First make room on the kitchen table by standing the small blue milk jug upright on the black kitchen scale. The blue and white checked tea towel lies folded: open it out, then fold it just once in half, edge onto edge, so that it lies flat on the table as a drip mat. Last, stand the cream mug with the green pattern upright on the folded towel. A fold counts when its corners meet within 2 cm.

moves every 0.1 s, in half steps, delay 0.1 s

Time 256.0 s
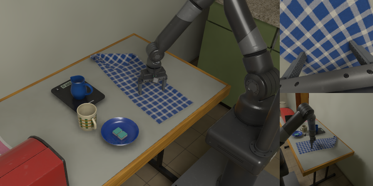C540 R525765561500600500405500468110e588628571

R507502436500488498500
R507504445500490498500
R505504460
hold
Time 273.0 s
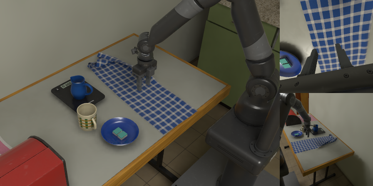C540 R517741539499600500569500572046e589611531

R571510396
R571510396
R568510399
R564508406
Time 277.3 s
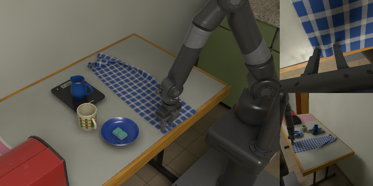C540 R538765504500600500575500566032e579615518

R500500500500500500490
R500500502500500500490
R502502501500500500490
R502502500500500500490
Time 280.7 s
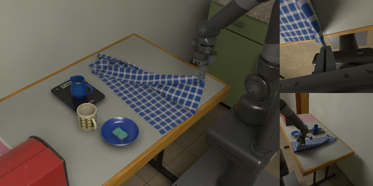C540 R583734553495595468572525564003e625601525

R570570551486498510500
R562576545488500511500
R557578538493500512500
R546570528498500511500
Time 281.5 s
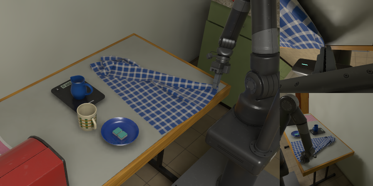C540 R604760568483589458568542560003e618613563

hold
hold
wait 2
R500500500500500500540
R500500500500500500540
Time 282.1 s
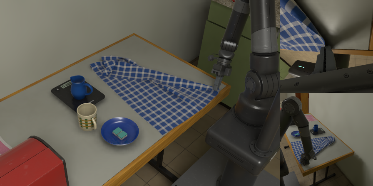C540 R605762568482589458568542560003e618613564

R500500500500500500540
R500498500500500500540
hold
R500500500
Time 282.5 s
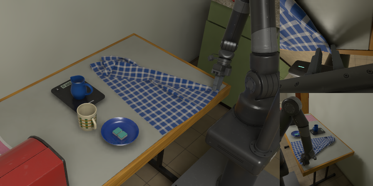C540 R605762568482589458568542560033e618613564

hold
hold
hold
hold
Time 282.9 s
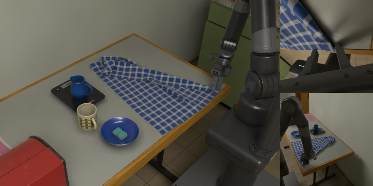C540 R604762568481589458567543560044e618613564

R505502505
R505484511
R502460516
R479434522508496498500
R451424526512494497500
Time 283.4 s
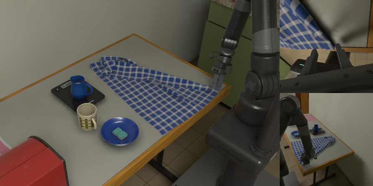C540 R604756570481589459567542561046e619609555

R416438527517490496500
R395460526521488495500
R382474521523486494500
R380478521524486496500
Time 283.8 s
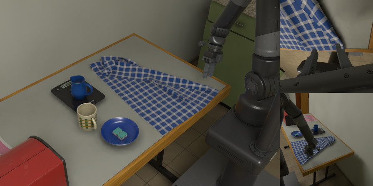C540 R586745575487595470564531571046e616605542

R380478521524486496500
R382478523523486494500
R380478523523486494500
R380478521521486493500
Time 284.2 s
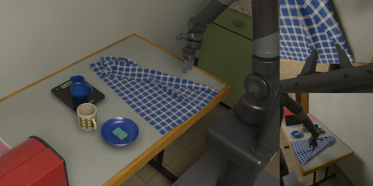C540 R561740579494599485557516581046e608606540

R380482523519486493500
R379488525517486494500
R379494527512486497500
R380500529508486498500
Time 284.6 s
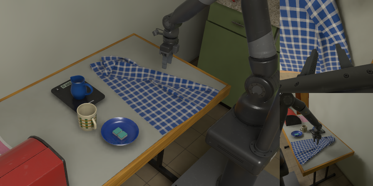C540 R535737584499600498548502588046e594611542

R380508533504486499500
R379512534502486501500
R381514535500486502500
R381512535500486502500
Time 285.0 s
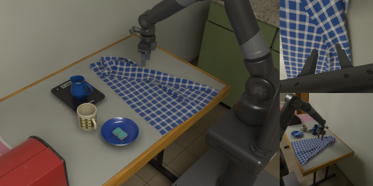C540 R510738590500600500539500592046e578622549

R381514535500488502500
R381514535500488502500
R383514535500486500500
R391512533500488500500
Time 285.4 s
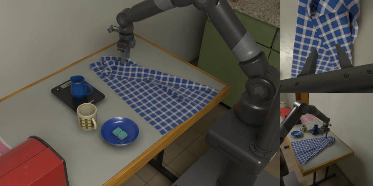C540 R485741597500600500531500595046e562639556

R414510525500490502500
R441506519500494502500
R469502510500496502500
hold
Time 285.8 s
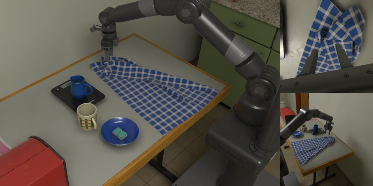C540 R469743602500600500525500597046e554651559

hold
hold
hold
R500502500500514500534
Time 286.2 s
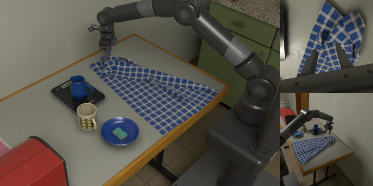C540 R469743602500600500524500597046e554651559

R498506499500530500500
R495512495500548500500
R497516495500564500500
R496518493500574500500
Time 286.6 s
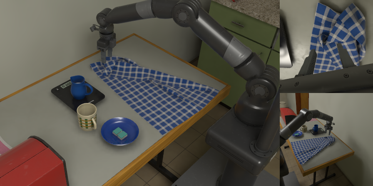C540 R468745601499600500553500585062e552652557

R496518493500576500500
R494520493500578500500
R494520493500578500500
R494520493500578500500
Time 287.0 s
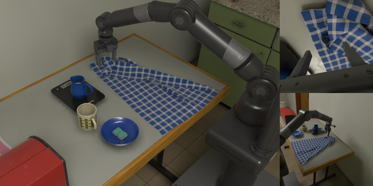C540 R467749599499600500590501544080e549654553

R496518493500576500500
R496526493500570500500
R496534493500560500500
R497542497500538498500
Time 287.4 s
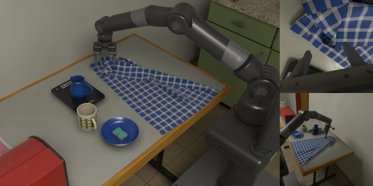C540 R466755598499600500600501495080e546657549

R498540500500516500500
R500540500
R500532500
R500520500
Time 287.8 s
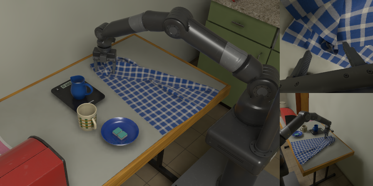C540 R465763598499600500599501488080e543661550

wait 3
R500500500500500500460
R500500500500500500460
R500500500500500500460
hold
hold
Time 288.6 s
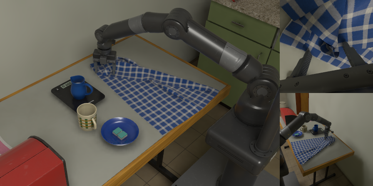C540 R465764598499600500599501488075e543662550

R500498500500500500460
R500498500500500500460
R500500500500500500460
R500500500500500500460
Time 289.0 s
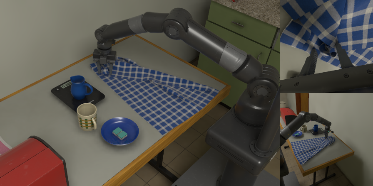C540 R465764598499600500599501488040e543662550

R500500500500500500460
hold
hold
hold
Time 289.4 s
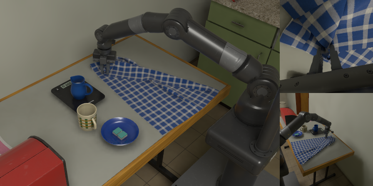C540 R465764598499600500599501488010e543662550

hold
hold
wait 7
R504478507500492500500
R511452518500484500500
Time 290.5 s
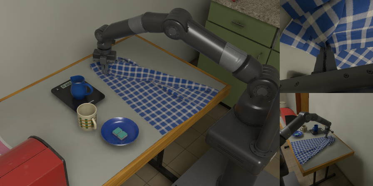C540 R465764598499600500599501488004e544661550

R517426535500470500500
R524414548500456500500
R532412564500442500500
R535420570500434500500
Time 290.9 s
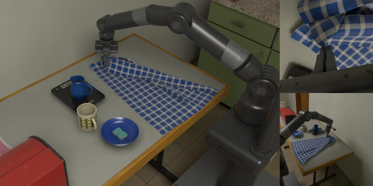C540 R470748606499600500599501513004e550654555

R539436575500432500500
R539448575500430500500
R537462577500430500500
R537472577500430500500
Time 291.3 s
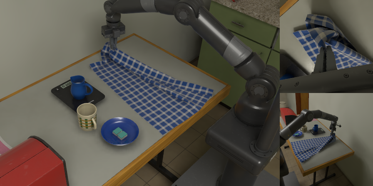C540 R477735621499600500581500559004e557652565

R539488577500430500500
R540498579500430500500
R538508579502430501500
R540510581502430501500
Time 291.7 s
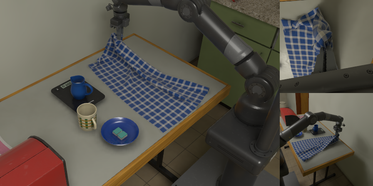C540 R485733638499600500543500590004e562657576

R542520580504430501500
R543526584505432503500
R543534582507432502500
R547542583509432504500
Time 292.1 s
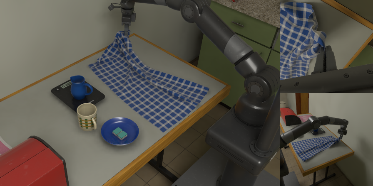C540 R494738655498600502495498600004e567664586

R547550583509432504500
R550558587511434503500
R547568581513440503500
R544572572515450503500
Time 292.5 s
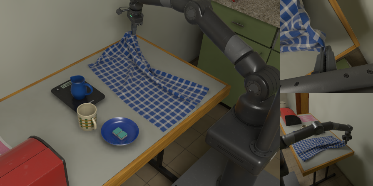C540 R504749673494600507450491586004e574673596

R534564554513468503500
R521548534509486502500
R508526515504496501500
hold
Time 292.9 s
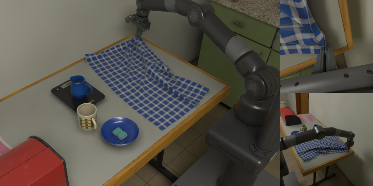C540 R509761683490599513434484574004e577678600

hold
R500498500
hold
hold
R500500500500498500500
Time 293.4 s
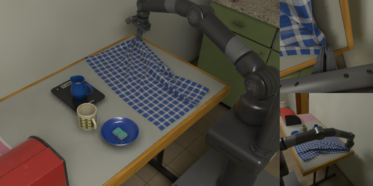C540 R510761683490599513434484573004e577678599

hold
hold
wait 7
R496502509505500503500
R492504518508500506500
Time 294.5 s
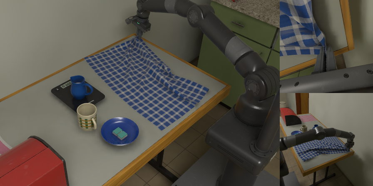C540 R509762683490598514434483573004e577678600

R491506523510500508500
R493504520510500506500
R495502514507500504500
hold
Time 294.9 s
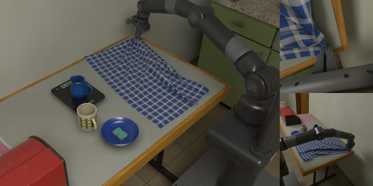C540 R508763687485597520435476572004e577679600

hold
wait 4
R500498500500500500540
R500498500500500500540
R500500500500500500540
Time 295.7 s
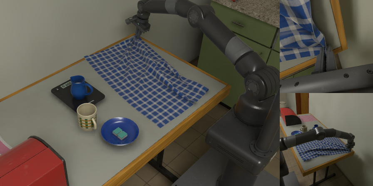C540 R508763687485597520435475572004e577679600

R500500500500500500540
R500500500500500500540
R500500500500500500535
hold
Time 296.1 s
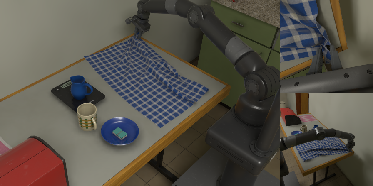C540 R508763687485597520435475572029e577679600

hold
hold
hold
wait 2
R495494505502500501500
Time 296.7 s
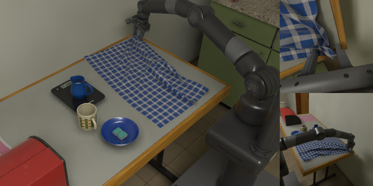C540 R508763687485597520435475572046e577679600

R483482516508500506500
R474462519511504510500
R471438509509512512500
R468424485501522512500
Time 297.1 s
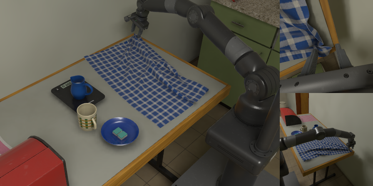C540 R503755690480595526439467572046e576676599

R455430449490534511500
R440446416482544509500
R432458399478548510500
R431468393478550510500
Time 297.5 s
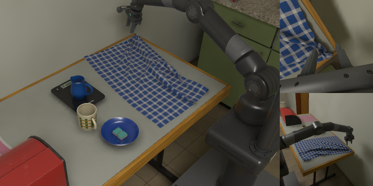C540 R492743675480596522465472590046e571666591

R426476390477550508500
R421484394480552509500
R414500401483554514500
R408518409490556519500
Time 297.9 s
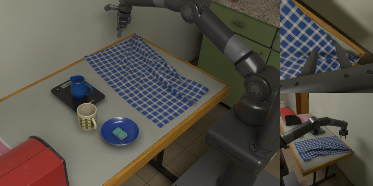C540 R476740653479597515503485599046e563662580

R402536419493556522500
R402544427496556526500
R403548433496554528500
R413542439496546526500
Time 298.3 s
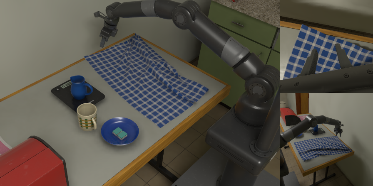C540 R456748637470593522543493590046e553664569

R433532454497536521500
R458518473497522515500
R483508488499510506500
hold
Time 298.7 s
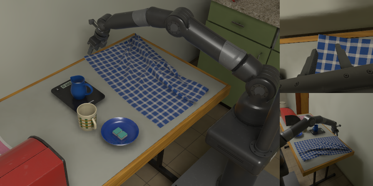C540 R446753630464590526559500581046e547668564

hold
hold
hold
R505506505503500503500
R509516510503500505500
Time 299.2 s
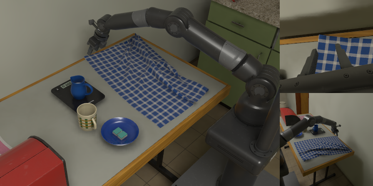C540 R446754631464589527559500581046e547667564

R503526512503500505500
R491532513
R486532510
R488526509
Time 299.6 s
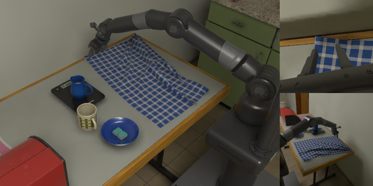C540 R446760633462588528559500581046e547672565

R493514504
hold
hold
hold
R499504502
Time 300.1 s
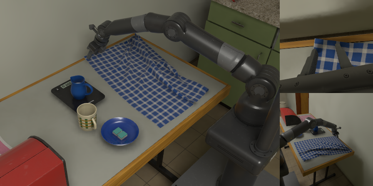C540 R445762634461588528559500581046e546674566

R497508503
R497510503
R497506503
R497506503
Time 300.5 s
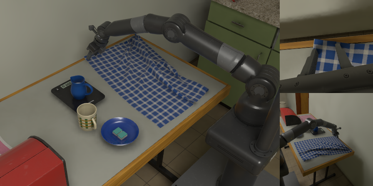C540 R444763634461588528559500581046e545677566

R497510503
R500500500
R503500497
hold
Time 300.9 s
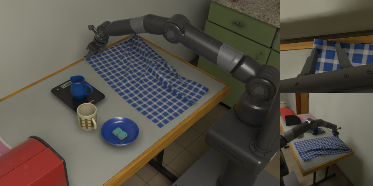C540 R444763634461588528559500581046e545677566

hold
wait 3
R491502488500496500500
R479504472500490500500
R470504460500486500500
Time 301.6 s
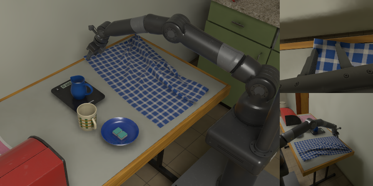C540 R443763633461588527557500582046e545677566

R468504454500486498500
R466504453500486498500
R466502453498486500500
R469502456498486500500
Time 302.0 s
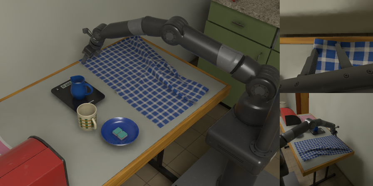C540 R436763624459588523549500587046e543679563

R472502460500488500500
R481502472500490500500
hold
hold
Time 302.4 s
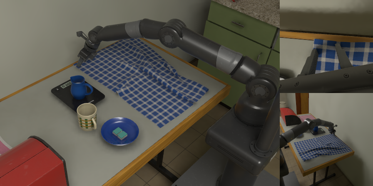C540 R432763617457588520542500591046e542680562

hold
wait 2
R507478496
R520454491
R549426482497502497500
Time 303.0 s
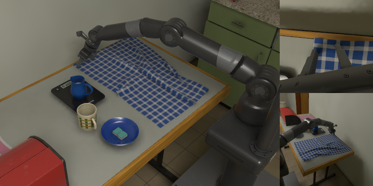C540 R433759616457588520542500591046e543674561

R580424474493504489500
R607436466490506484500
R624464461487508481500
R634480459487510479500
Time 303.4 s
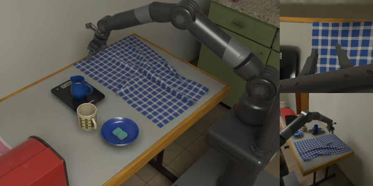C540 R453747610466593516546502589046e554650558

R637484461486510477500
R638486460486510477500
R638486460486510477500
R638486458486510475500
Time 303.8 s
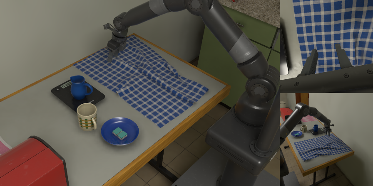C540 R482744602481598509552502585046e566633553

R637486461486510475500
R637488461488510478500
R637492461489510480500
R635498461490508484500
